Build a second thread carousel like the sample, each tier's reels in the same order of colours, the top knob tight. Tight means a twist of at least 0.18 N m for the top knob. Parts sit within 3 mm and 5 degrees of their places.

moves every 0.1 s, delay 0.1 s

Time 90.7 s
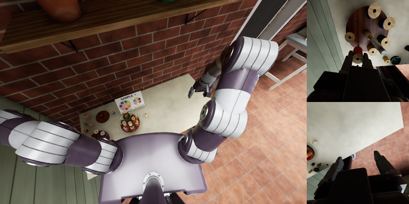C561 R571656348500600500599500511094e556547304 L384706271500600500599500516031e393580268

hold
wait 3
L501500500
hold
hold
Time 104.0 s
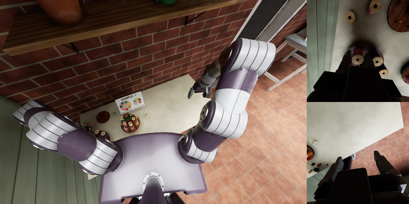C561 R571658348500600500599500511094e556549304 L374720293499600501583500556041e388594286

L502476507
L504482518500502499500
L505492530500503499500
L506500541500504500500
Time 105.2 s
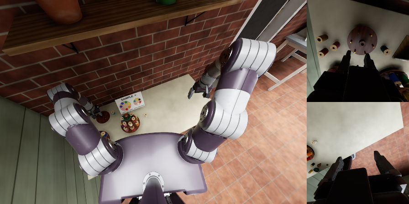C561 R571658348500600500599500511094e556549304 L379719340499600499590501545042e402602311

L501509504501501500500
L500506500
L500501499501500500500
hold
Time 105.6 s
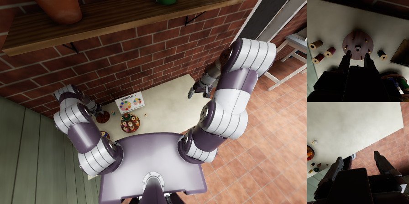C561 R571658348500600500599500511094e556549304 L379722341500600500590500544042e402605312

hold
L500505500
L500512500
L500520500
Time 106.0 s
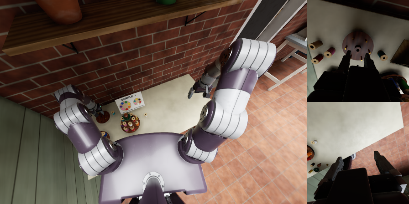C561 R571658348500600500599500511094e556549304 L379724341500600500590500544042e402608312

L500526500
L500522499
L500514499501499500500
L500506499
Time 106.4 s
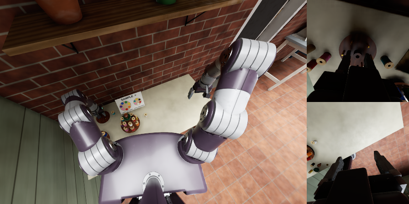C561 R571658348500600500599500511094e556549304 L379734341500600500590500544042e402617312

hold
L501499499
L501499499500500500481
hold
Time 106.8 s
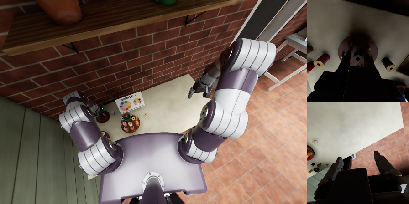C561 R571658348500600500599500511094e556549304 L379734341500600501589500545037e401617312

L500499500
hold
L500499499500500500490
L501499499500500500490
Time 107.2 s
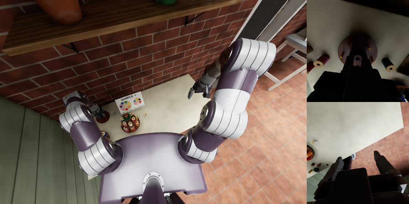C561 R571658348500600500599500511094e556549304 L379734342500600501589500545025e401617312

L501498499500500500490
L501493499
L501485499
L501474499
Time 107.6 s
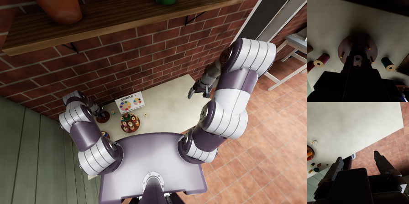C561 R571658348500600500599500511094e556549304 L379733341500600501589500545025e402614312

L501467499
L501472500
L501481499
L500490499
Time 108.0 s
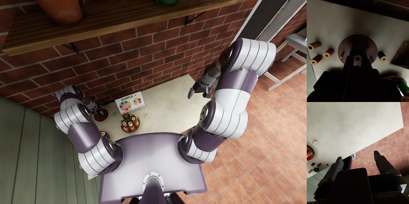C561 R571658348500600500599500511094e556549304 L379721342500600501589500545025e402604312

hold
hold
hold
L501495497
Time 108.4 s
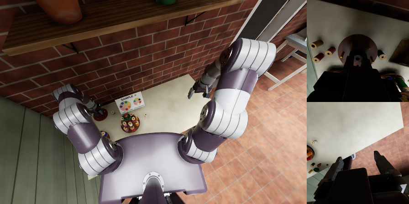C561 R571658348500600500599500511094e556549304 L379720341500600500589500545025e402604312

L500489493
L500479486
L499470480
L499462474
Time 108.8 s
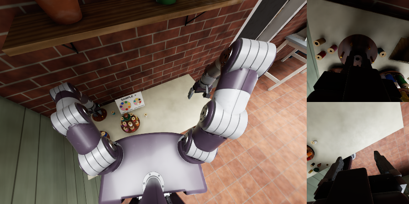C561 R571658348500600500599500511094e556549303 L379714337500600501589500545025e402594308

L500457471
L500453470
L501452469
L500452466
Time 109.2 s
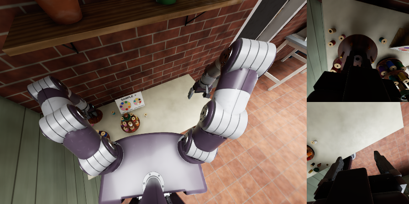C561 R571658348500600500599500511094e556549304 L379696326500600502589500545025e403575298

L500454462
L503459457
L507466453
L512483450499501500500
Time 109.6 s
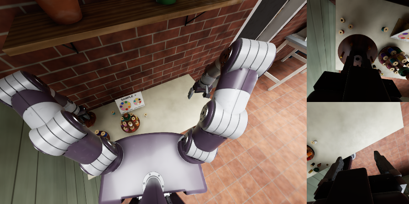C561 R571658348500600500599500511094e556549304 L380676307500600502589500545025e409558284

L515500451
L515510456
L513514464
L509513478
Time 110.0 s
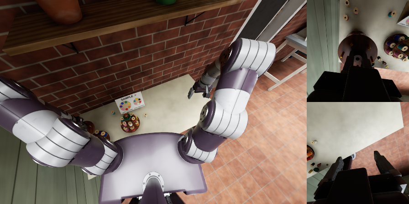C561 R570658348500600500599500511094e556549304 L386679289500600501590500544025e409556275

L505511489
hold
L501501498
hold
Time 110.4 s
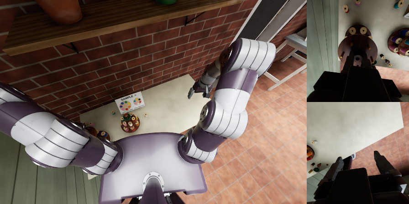C561 R571658348500600500599500511094e556549304 L387682286500600501590500544025e407558275

hold
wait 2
L500500499
L499500499
hold
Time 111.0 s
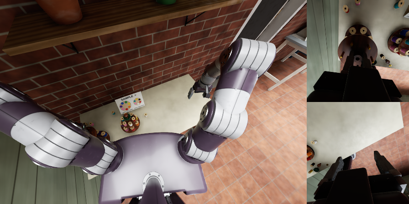C561 R571658348500600500599500511094e556549304 L387682286500600501590500544025e407558275

hold
hold
L502507500
L503513500
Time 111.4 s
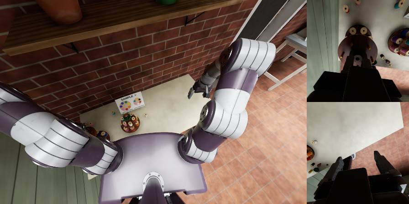C561 R570658348500600500599500511094e556549304 L388684287500600500590500544025e406559276

L502511499
L500506499
L501504499
L501504499
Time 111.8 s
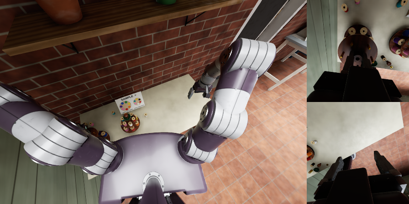C561 R571658348500600500599500511094e556549304 L388687286500600501590500544025e404562277

L501502499
hold
hold
L501504499
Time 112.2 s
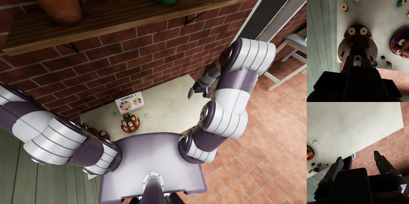C561 R571658348500600500599500511094e556549304 L388688286500600501590500544025e404563277

L501511499
L500521500
L500528500
L500530500
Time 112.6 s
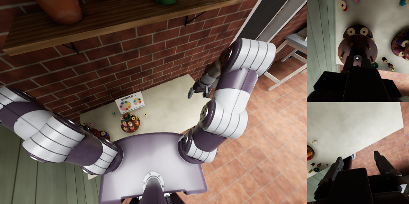C561 R571658348500600500599500511094e556549304 L388697287500600500590500544025e399571280

L500529500
L501524500
L501518500
L501512500
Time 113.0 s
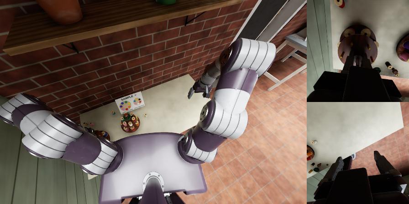C561 R571658348500600500599500511094e556549304 L388708287500600500590500544025e397581282

L501509500500500500514
L501505500500500500511
hold
hold
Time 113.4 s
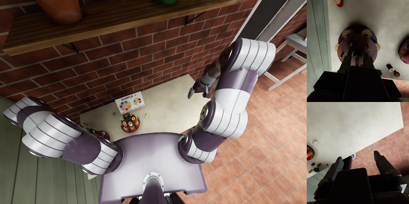C561 R571658348500600500599500511094e556549304 L388711287500600500590500544036e396584282

hold
hold
L500494499
L500488499
Re500501500 L498481500e501483499
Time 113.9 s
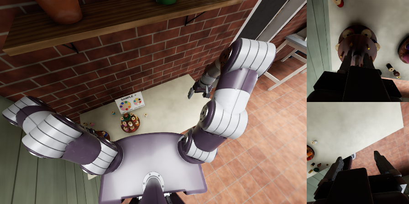C561 R571658348500600500599500511094e556549304 L388708287500600500590500544036e397582281

Re500502500 L494477503500499500500e497479502
Re500502499 L486484511500497500500e491486508
Re500502499 L477494520500496500504e489498512
L467502528500495499500
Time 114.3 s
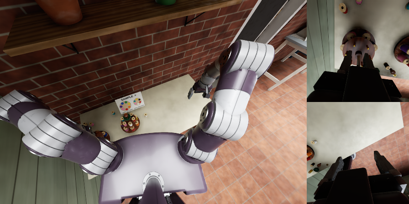C561 R570658348500600500599500511094e556550304 L380702293500600500588500548040e394577284

L461506533500494500500
L460508534500494500500
L460509533501494500500
L460508533501493501500
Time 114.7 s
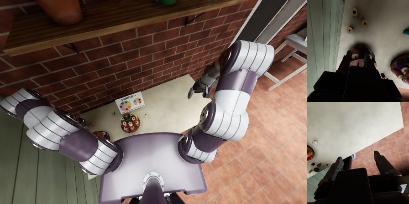C561 R571658348500600500599500511094e556550303 L365706306501600500584499555040e389585290

L461509532501493501500
L464515531501494501500
L469522527501495501500
L480526519
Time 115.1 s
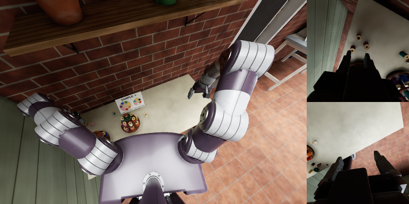C561 R571658348500600500599500511094e556550303 L349713319501600500578500562040e385600295

L489527511501498501500
L496521505
L500513501
L501506499
